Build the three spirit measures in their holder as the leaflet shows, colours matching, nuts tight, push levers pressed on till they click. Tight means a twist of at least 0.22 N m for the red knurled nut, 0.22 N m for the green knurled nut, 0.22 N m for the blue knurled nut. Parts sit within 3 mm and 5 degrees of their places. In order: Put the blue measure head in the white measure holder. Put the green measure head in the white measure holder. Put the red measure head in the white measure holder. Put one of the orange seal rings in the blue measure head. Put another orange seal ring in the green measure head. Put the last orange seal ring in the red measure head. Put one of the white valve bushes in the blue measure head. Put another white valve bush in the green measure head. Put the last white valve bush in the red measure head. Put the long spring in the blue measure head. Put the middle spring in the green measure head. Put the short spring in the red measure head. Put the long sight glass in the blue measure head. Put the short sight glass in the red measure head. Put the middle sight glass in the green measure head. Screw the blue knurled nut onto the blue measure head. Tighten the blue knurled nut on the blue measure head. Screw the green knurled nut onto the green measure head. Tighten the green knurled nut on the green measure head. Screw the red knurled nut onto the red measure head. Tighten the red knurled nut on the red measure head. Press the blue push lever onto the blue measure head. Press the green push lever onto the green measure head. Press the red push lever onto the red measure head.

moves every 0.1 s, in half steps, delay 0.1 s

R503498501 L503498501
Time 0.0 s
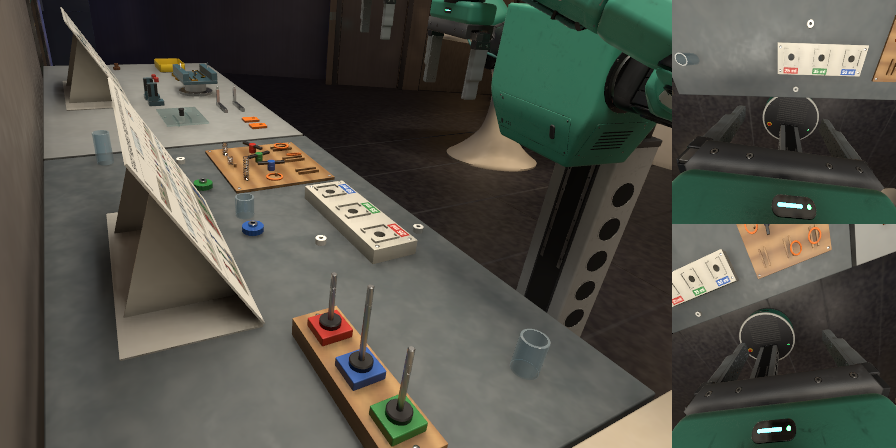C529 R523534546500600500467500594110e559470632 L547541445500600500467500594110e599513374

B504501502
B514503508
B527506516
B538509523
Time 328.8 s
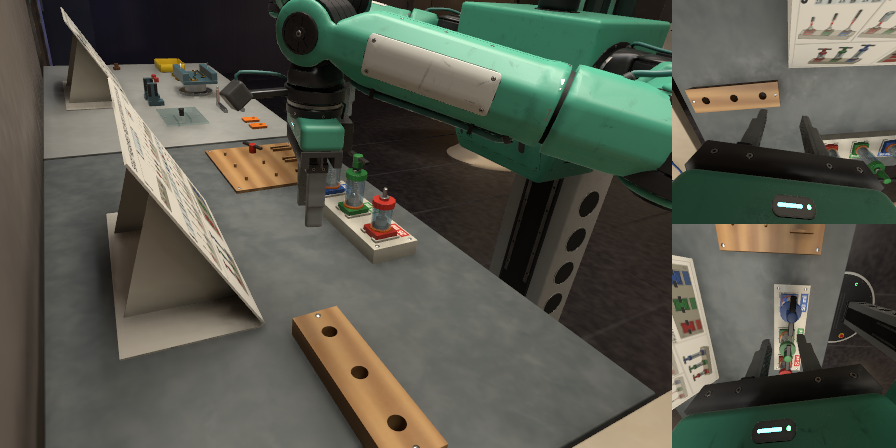C529 R501565480500600499575500566038e474520569 L494571384500600500478500597049e580530350

R434522600501490502500
R433530598500490500500
R435536594500490500500
R437540593503490501500
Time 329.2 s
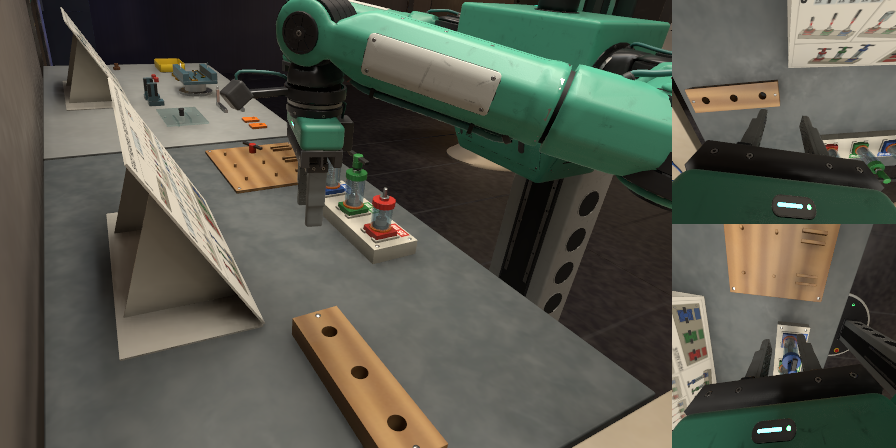C529 R486570502500600499570501571038e483527594 L494570384500600500478500597049e580530350

R437546593503490501500
R438550592501490502500e554518568
R442554590501490502500
R444556589501490502500
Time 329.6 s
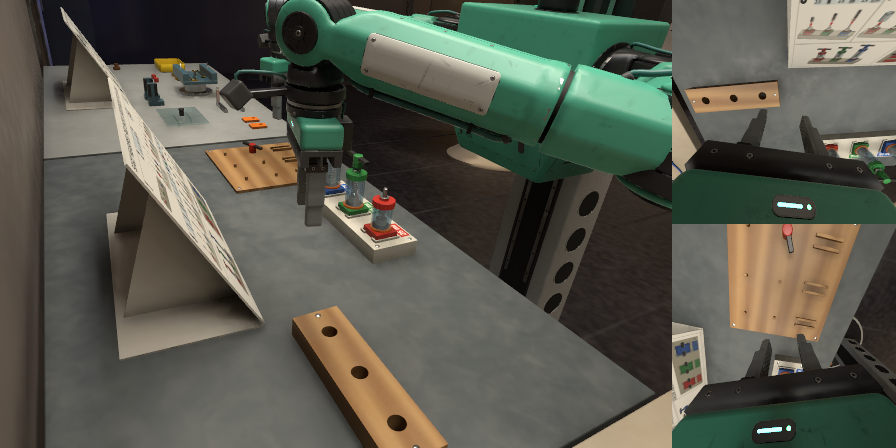C529 R472580521500600500565500576038e494533612 L494571384500600500478500597049e580530350

R445560588500492500500
R444560586500494500500
R444556578501496502500
R450550565
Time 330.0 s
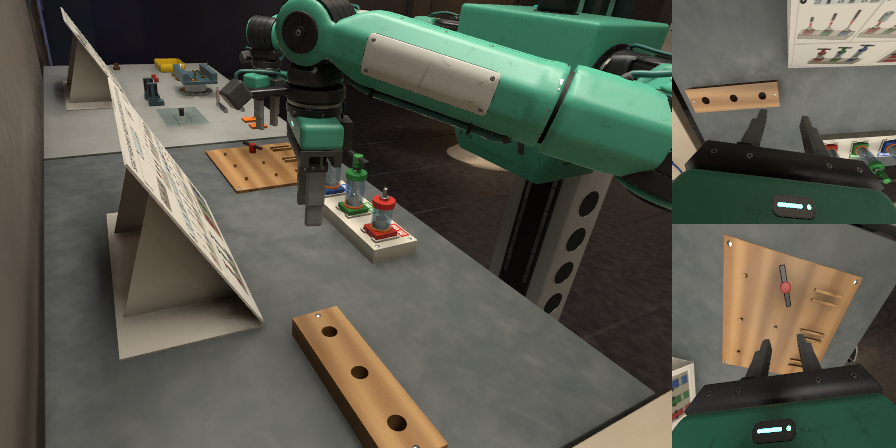C529 R459593540501600499560500580038e505536622 L494570384500600500478500597049e580530350

R463534547501498502500
R478518529
R491504512
hold
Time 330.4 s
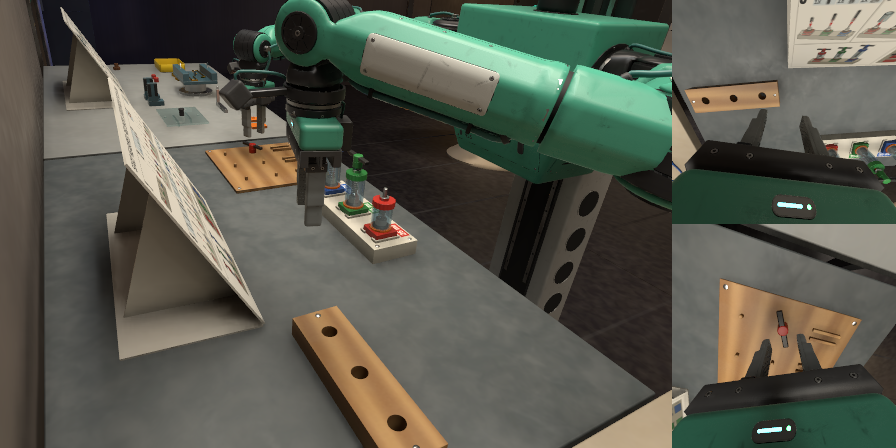C529 R451601551500600500559500581038e508538625 L494571384500600500478500597049e580530350

hold
hold
R502498499
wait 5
R503496498
hold
R503496498
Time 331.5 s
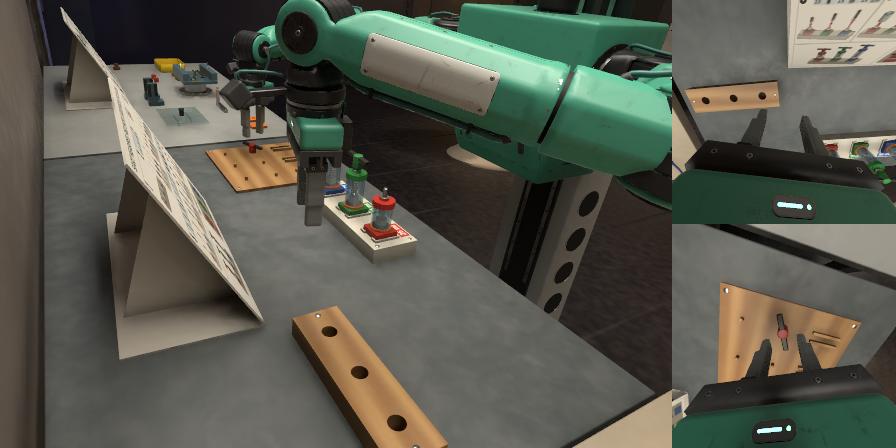C529 R450602552500600500559500581038e508538625 L494571384500600500478500597049e580530350

R503498498
hold
R502500499
R500512500500502500500
R499524498500504500500
R499534498500504500500e489498493
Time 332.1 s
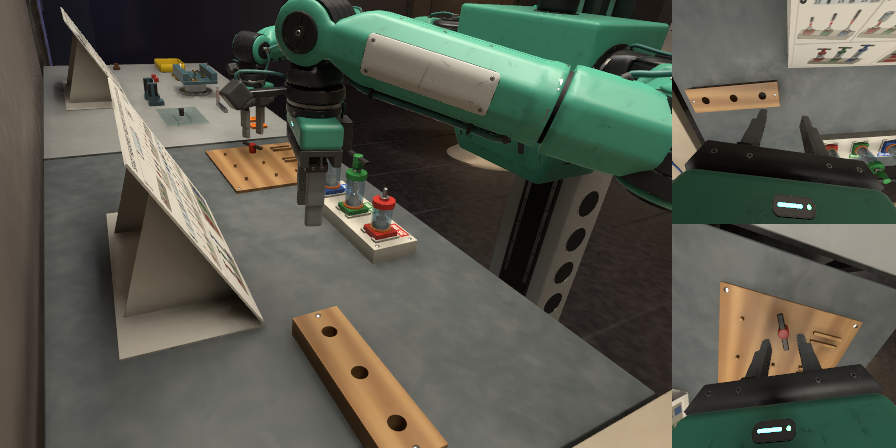C529 R450603551500600500559500581038e508538625 L494570384500600500478500597049e580530350

R499536498
R502532499500502500500
R504526500
R503512501
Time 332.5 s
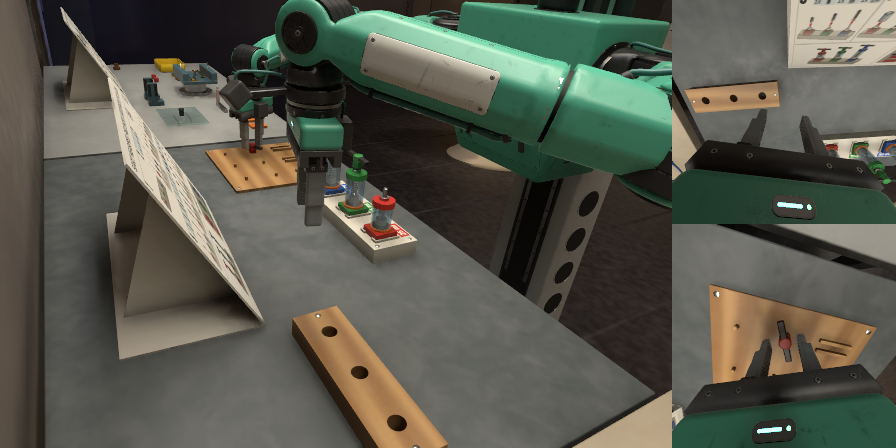C529 R450610551501600500561500579038e506538623 L494571384500600500478500597049e580530350

hold
hold
R502498499501500502487
hold
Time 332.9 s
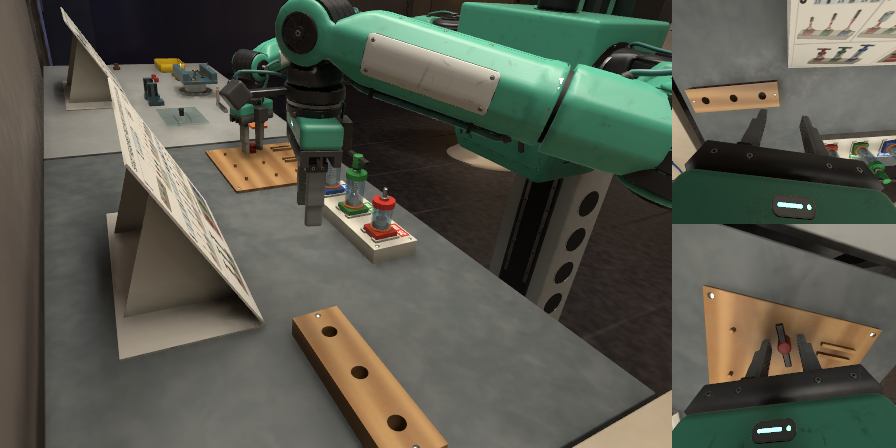C529 R450612551500600500561500579038e506538623 L494571384500600500478500597049e580530350

hold
hold
R503496498500500500475
hold
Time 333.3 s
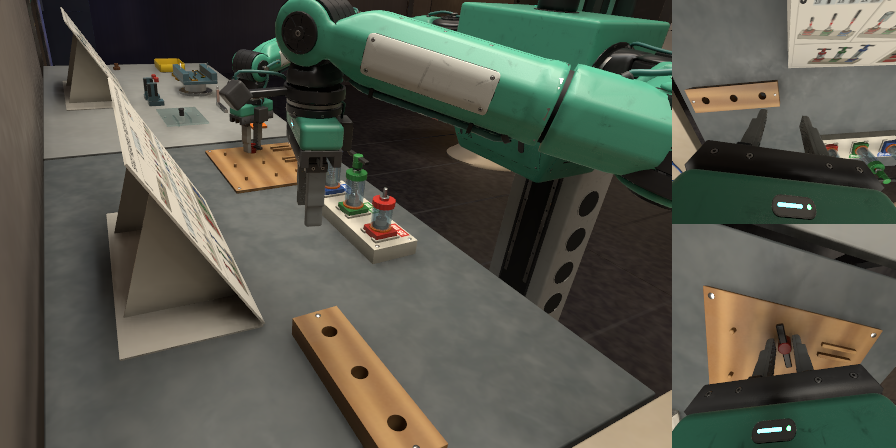C529 R449612551500600500561500579025e506539623 L494571384500600500478500597049e580530350

hold
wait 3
R502478499
R503456493
R511430475
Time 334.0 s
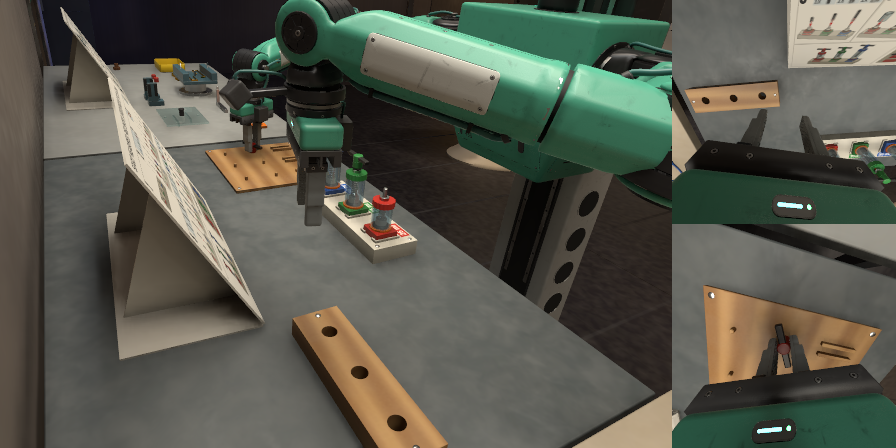C529 R450611551500600500561500579018e506538623 L494571384500600500478500597049e580530350

R523420452500502500500
R533434422500506500500
R541456397500508500500
R547468379499510498500e432492433
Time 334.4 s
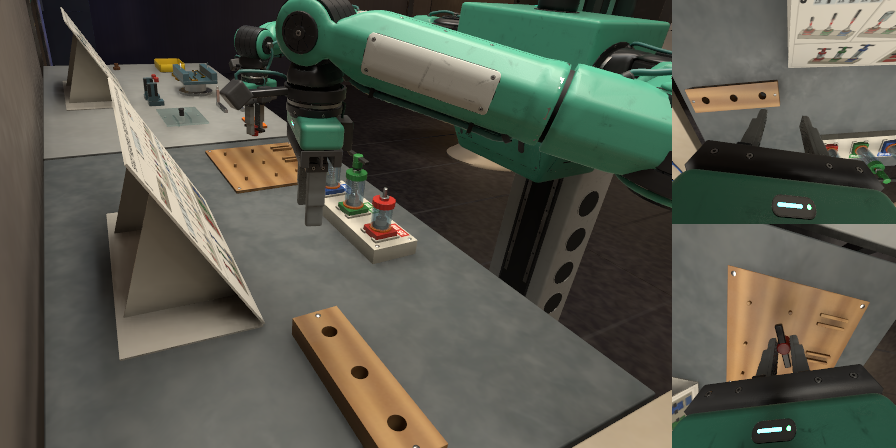C529 R453597542499600500563500578018e503537621 L494570384500600500477500597049e580530350

R548470374499510498500e429490423
R549470375500512500500e432492417
R551472379500512500500e435488410
R552472381500514500500
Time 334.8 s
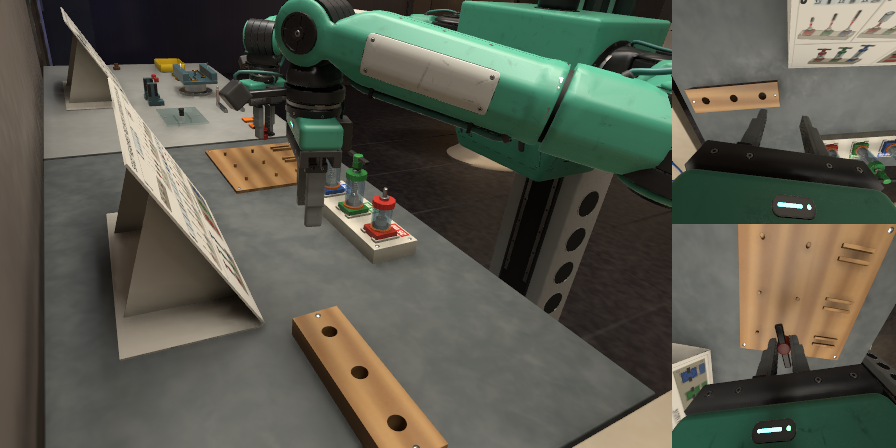C529 R463591516500600500569500573018e489535605 L494571384500600500478500597049e580529350

R557474385498514501500
R569474385498514501500
R576476390500514500500
R579476395500514500500e463484387
